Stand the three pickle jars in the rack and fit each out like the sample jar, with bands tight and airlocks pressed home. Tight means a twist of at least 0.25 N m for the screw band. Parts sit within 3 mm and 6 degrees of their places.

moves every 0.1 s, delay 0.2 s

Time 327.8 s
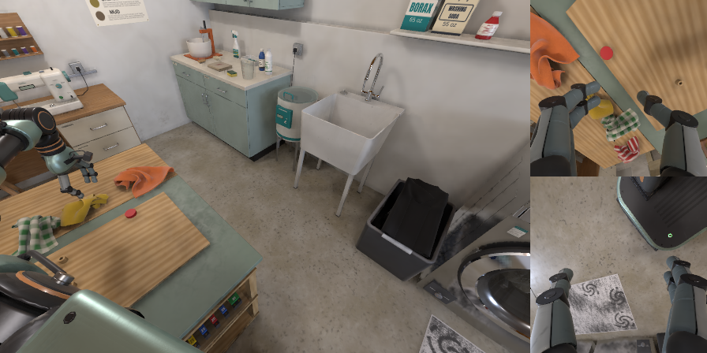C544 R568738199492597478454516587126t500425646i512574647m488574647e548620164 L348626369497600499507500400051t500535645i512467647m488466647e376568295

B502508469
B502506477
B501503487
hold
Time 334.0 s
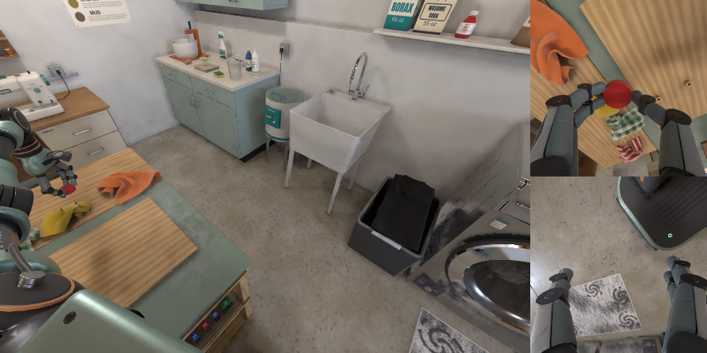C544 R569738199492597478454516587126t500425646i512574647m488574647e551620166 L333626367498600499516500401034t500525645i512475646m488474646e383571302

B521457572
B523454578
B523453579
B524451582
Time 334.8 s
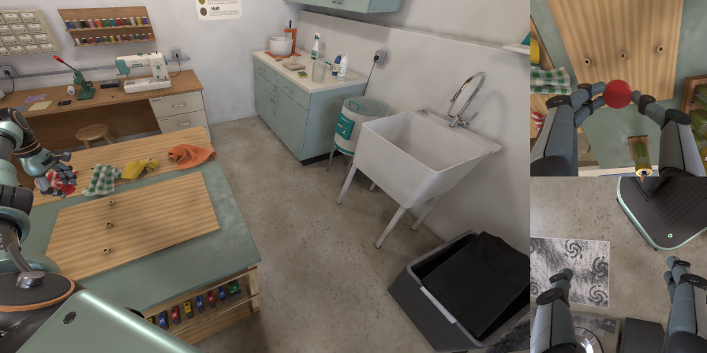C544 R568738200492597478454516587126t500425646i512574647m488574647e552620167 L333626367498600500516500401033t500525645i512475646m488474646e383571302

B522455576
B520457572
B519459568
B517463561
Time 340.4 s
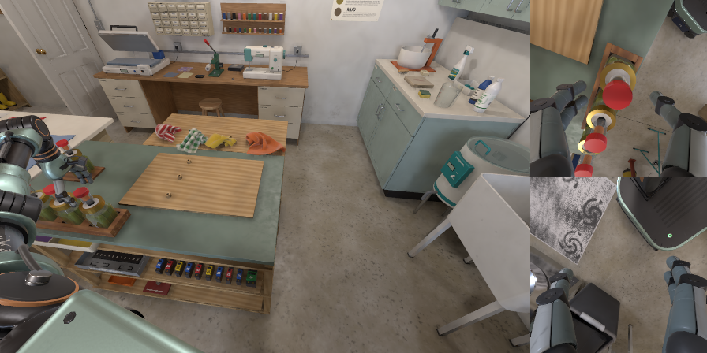C544 R568738199492597478454516587126t500425646i512574647m488574647e547620165 L339633370498600499515500401089t500554646i512447647m488447647e383575304

L501496499
L504483499
L508468501
L520458503
L531456504
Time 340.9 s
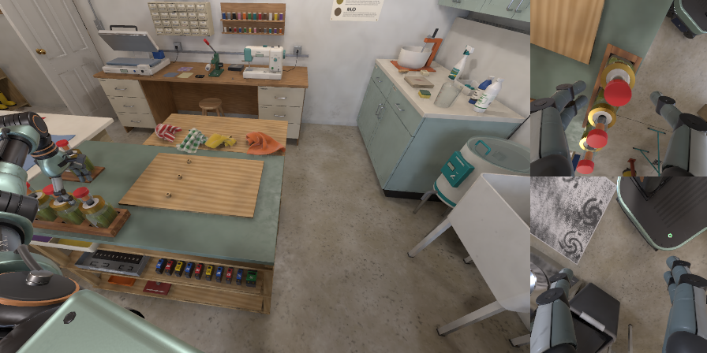C544 R568738199492597478454516587126t500425646i512574647m488574647e548620165 L341627370498600499515500401089t500554646i512447647m488447647e381573303

L533462503
L527471503
L515485501
L506495500
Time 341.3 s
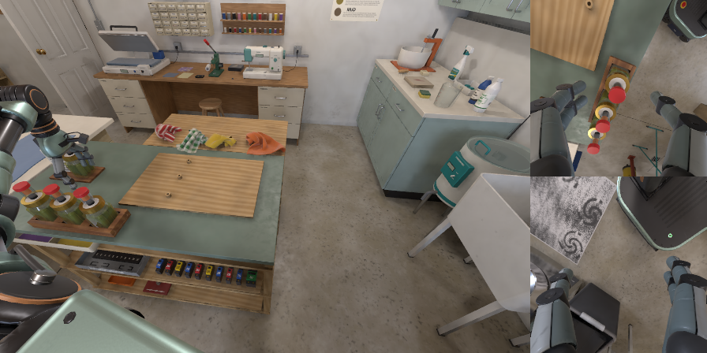C544 R568738200492597478454516587126t500425646i512574647m488574647e547620165 L352611372497600500515500401089t500554646i512447647m488447647e379569301

hold
hold
hold
hold
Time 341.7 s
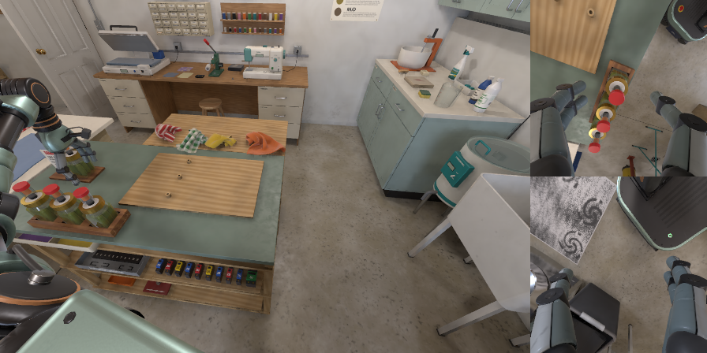C544 R568738199492597478454516587126t500425646i512574647m488574647e548620165 L354610372498600499515500401089t500554646i512447647m488447647e379569301

hold
hold
hold
hold
hold
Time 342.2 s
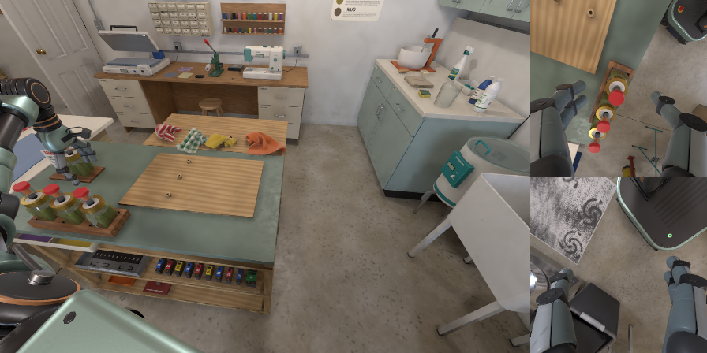C544 R568738199492597478454516587126t500425646i512574647m488574647e547620165 L354610372498600499515500401089t500554646i512447647m488447647e379569301

hold
hold
hold
hold
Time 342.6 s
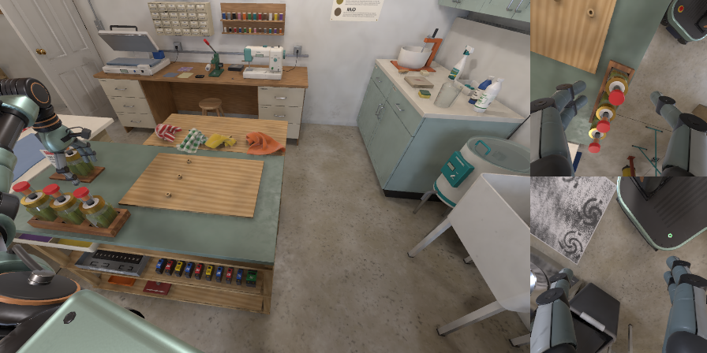C544 R568738199492597478454516587126t500425646i512574647m488574647e547620165 L354610372498600499515500401089t500554646i512447647m488447647e379569301

hold
hold
hold
hold
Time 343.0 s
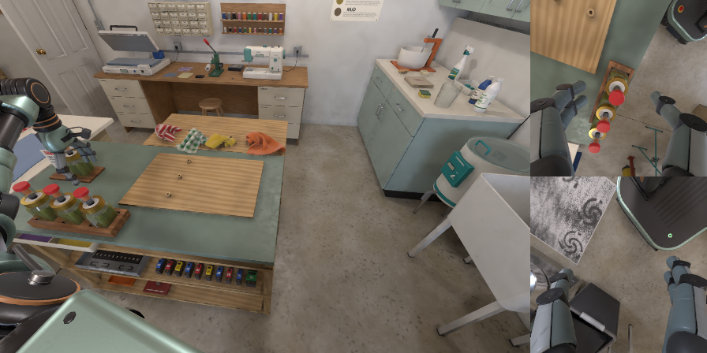C544 R568738199492597478454516587126t500425646i512574647m488574647e547620165 L354610372498600499515500401089t500554646i512447647m488447647e379569301

done
